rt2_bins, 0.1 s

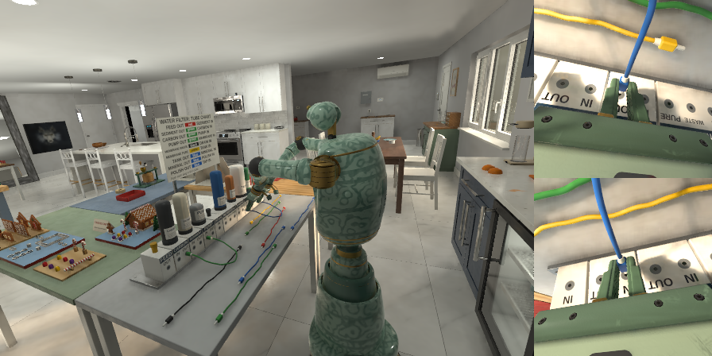R 592 -200 69, 50 0 -87, 0 100 0, 13. L 591 -56 75, 50 0 -87, 1 100 0, 13. Base. Camera -144 1162 654, 42 -86 -27, -91 -42 -8

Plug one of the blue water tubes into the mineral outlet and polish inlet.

0 129 128 129 128 128 128 255 129 128 128 128 128 128 255 128 128 128
